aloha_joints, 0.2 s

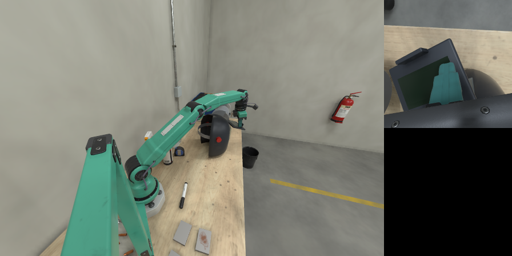R joints -9 52 38 77 -141, 665 102 216, 21 3 -98, -49 -86 -13, 0. Camera 22 -439 614, 40 78 -48, 89 -46 0
[-0.152, 0.910, 0.670, 1.350, -2.467, 0.00]

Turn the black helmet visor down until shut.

[-0.155, 0.905, 0.696, 1.338, -2.464, 0.00]
